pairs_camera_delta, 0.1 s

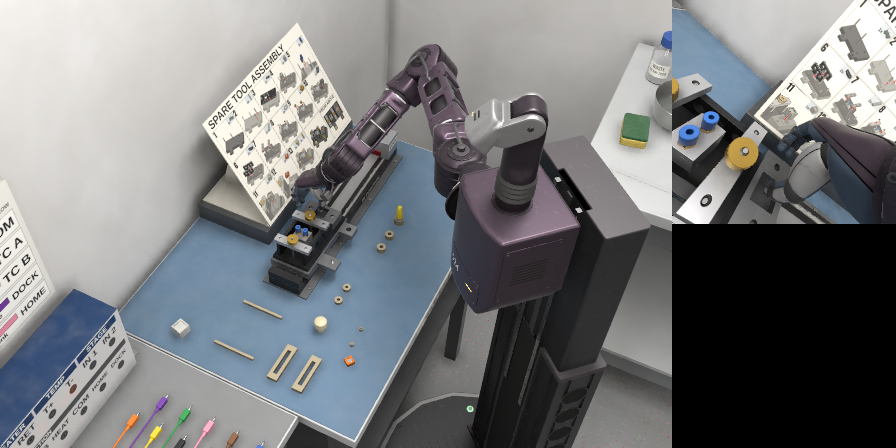R -60 -45 1953, 5 67 74, -87 -34 37, 39, tips 12 13 104, 20 65 105, 6 65 105, -8 34 55, -18 33 48. Base. Camera 2391, -2 -66 -75

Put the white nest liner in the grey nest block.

position x=-7 y=-16 z=-28 rotation rx=-0.5 ry=+0.2 rz=+1.1 grip=+1 thumb thumb_x=+0 thumb_y=+0 thumb_z=+0 index index_x=+0 index_y=+0 index_z=+0 middle middle_x=+0 middle_y=+0 middle_z=+0 ring ring_x=+0 ring_y=+0 ring_z=+0 little little_x=+0 little_y=+0 little_z=+0 | base forward=+0 left=+0 turn_left=+0.0
